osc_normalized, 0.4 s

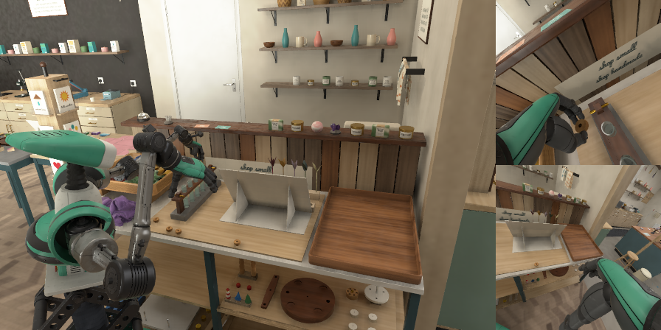R 362 -343 474, -1 26 -97, 100 0 -1, 96, tips 15 -12 123, 21 106 124, 4 106 125, -13 107 122, -28 104 102. L 647 537 185, 3 -16 -99, -69 -72 9, 18, tips 15 -30 124, 24 -64 125, 6 -63 125, -10 -43 56, -22 -42 51. Base. Camera 144 -1214 924, 38 83 -40, 90 -44 -5

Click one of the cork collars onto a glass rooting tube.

[0.000, 0.000, 0.000, 0.000, 0.000, 0.000, -1.00, 0.000, 0.000, 0.000, 0.000, 0.000, 0.000, 0.000, 0.000, 0.000, 0.000, 0.000, 0.000, 0.000, 0.000, 0.000, 0.097, -0.250, 0.129, -0.047, -0.240, -0.060, 0.93, 0.000, 0.000, 0.000, 0.000, 0.000, 0.000, 0.000, 0.000, 0.000, 0.000, 0.000, 0.000, 0.000, 0.000, 0.000, 0.000, 0.000, 0.000]
